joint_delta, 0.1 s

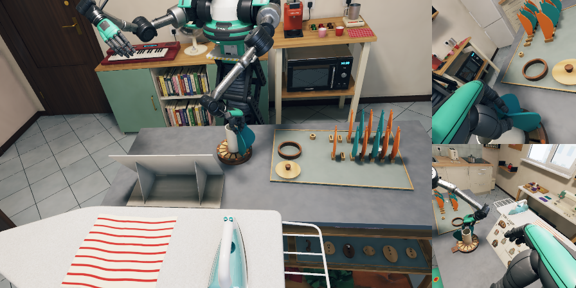R joints 82 26 -22 54 83 -113 -18, 533 -213 1338, -34 26 -90, 59 81 1, 96, tips 15 -12 123, 21 106 124, 4 106 125, -13 107 122, -28 104 102. L joints 88 15 -127 49 -67 101 2, 476 229 959, -4 6 -100, 88 -47 -6, 2, tips 15 -34 125, 16 -59 125, 7 -43 73, -10 -40 66, -22 -40 59. Torso joints 406. Base. Camera 1414 710 1764, -65 -42 -63, -45 88 -13

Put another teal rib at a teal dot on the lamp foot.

R499500500502500500501500t500500500i500500500m500500500r500500500 L529519505537503513512499t500500500i500500500m500499501r500500500l500501501 B500500500
